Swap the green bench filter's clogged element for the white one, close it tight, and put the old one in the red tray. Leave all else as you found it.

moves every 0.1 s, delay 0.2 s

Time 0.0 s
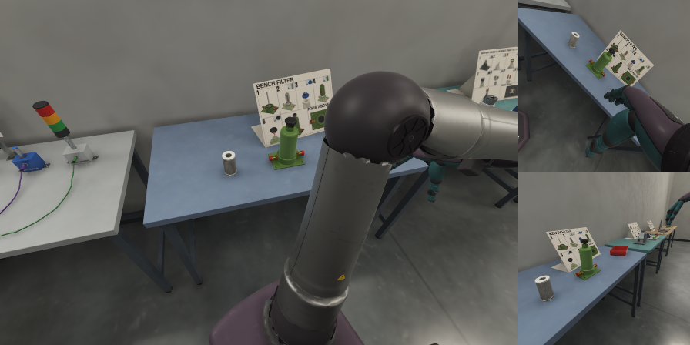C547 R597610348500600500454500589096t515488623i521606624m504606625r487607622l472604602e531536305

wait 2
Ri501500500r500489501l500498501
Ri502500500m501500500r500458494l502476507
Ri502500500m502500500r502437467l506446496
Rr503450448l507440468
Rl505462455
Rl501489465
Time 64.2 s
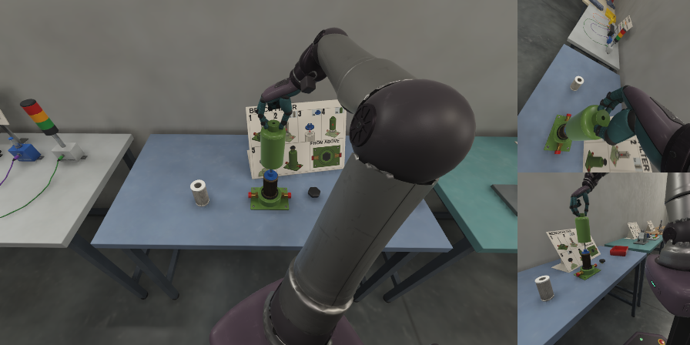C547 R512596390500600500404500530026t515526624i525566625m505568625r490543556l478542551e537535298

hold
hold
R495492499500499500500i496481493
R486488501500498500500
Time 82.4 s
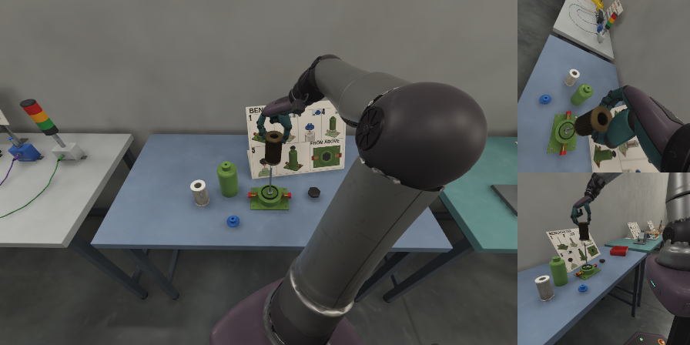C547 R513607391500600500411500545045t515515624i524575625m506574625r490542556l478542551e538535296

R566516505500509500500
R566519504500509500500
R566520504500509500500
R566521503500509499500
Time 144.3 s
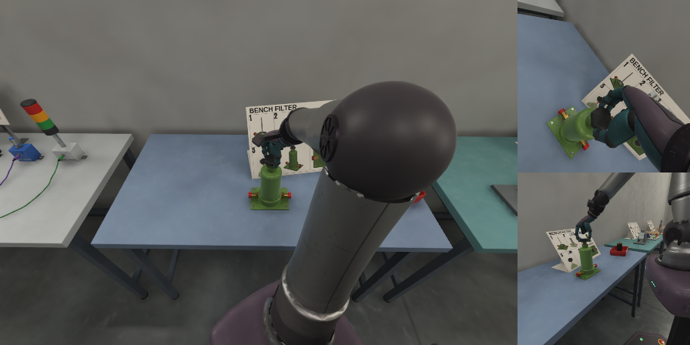C547 R512631390500600500466500594041t514519624i525575625m505575625r490542556l478541551e526532291

R500499499500532499500
R501499499500532499500
R501499499500536499500e481501502
R501499499500540499500
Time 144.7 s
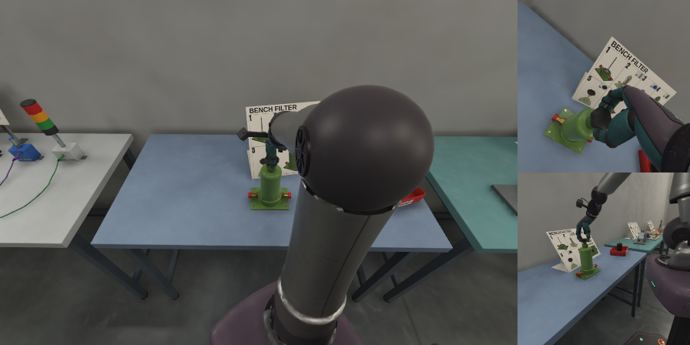C547 R512631390499600500502501600041t514519624i525575625m505575625r490542556l478541551e520532288

R501499499500544499500t506537487i497480495m501481494r500501500l500500499
R501499499500551499500
R501499499500558499500
R501499499500565499500
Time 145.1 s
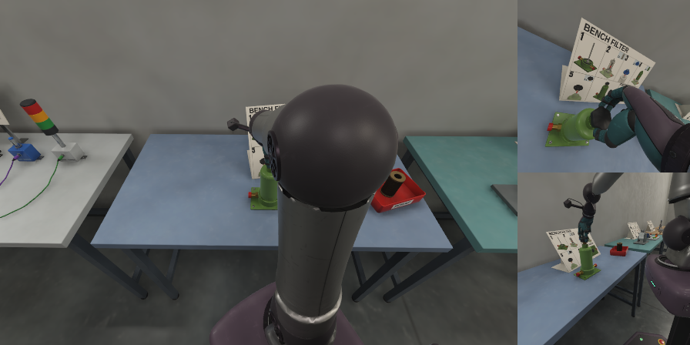C547 R512631390499600500544501590041t514519624i525575625m505575625r490542556l478541551e514532290

R501499500500568499500
R500499500499569499500
R500499500499569499500
R500499499499569500500
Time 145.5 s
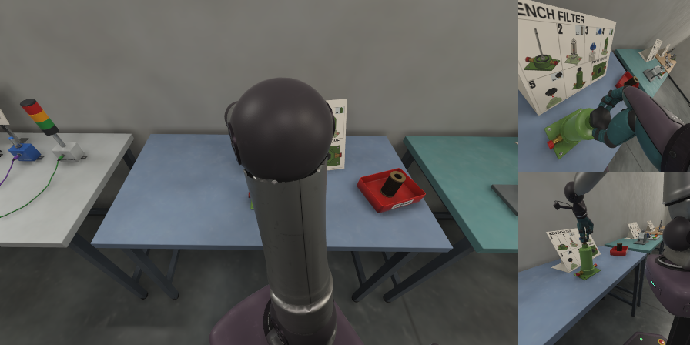C547 R512631390499600501591500541041t515518624i525575625m506574625r490543556l478541551e505536301

R501499499499569500500
R501499499499569501500
R501499499499568501500
R501498499499558501500
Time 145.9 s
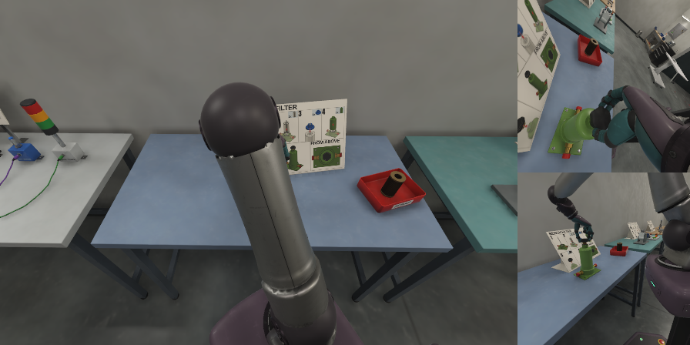C547 R512631390500600501593500463041t515518624i525575625m506575625r490543556l478541551e494545316

R501498499499544501500t504534490i497482496m500483495
R501498499499527501500t501516497i498492499m500492498
Rt500499500i500501500m500501500
R501499499499505501500t500498500i500503500m500502500
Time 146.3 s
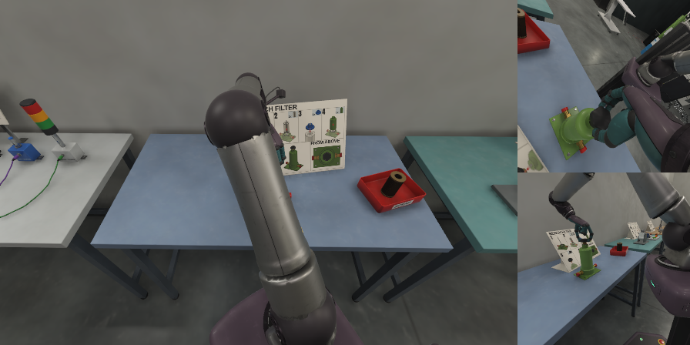C547 R512631390501600501548500413041t515518624i525575625m506575625r490543556l478541551e493553328

R500499499t501496500i500505500m500504500
Rt501490500i500511500m500511500r500498502l500499501
Ri499507500m500509500r500499504l501498505
Rt500496500i499503500m500504500l501499504
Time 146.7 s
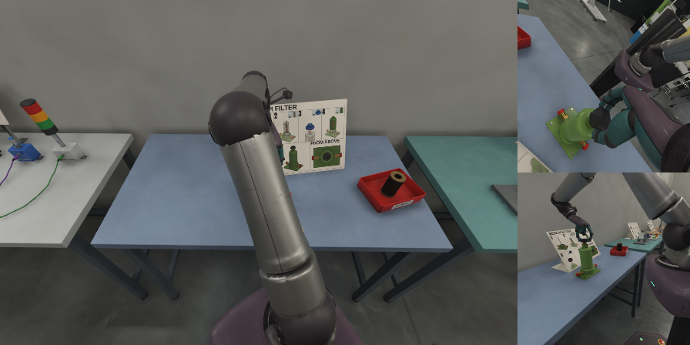C547 R512631390500600500538500407048t515515624i525578625m506577625r490543556l478541551e494555330

Rr500499506l501499506
R501499499500489500500t500502500
R501499499500474500500r500499505l500500504
R501499499500456500500r500500502l500500502
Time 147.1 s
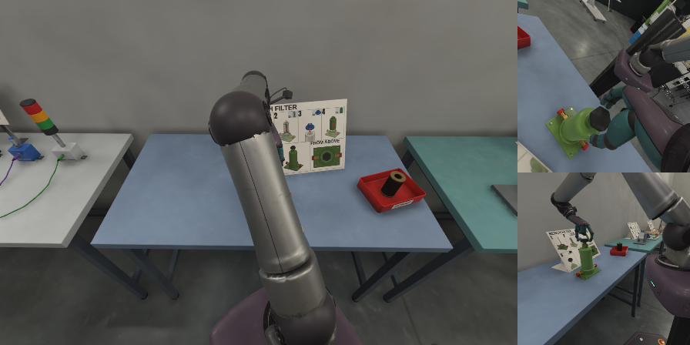C547 R512631390500600500538500407062t515508625i524585625m506585626r490541561l479540556e494555330

R500500499500444500500r500500502
R500499499500437500500
R500499499500433500500
R501499499500432500500e520469452
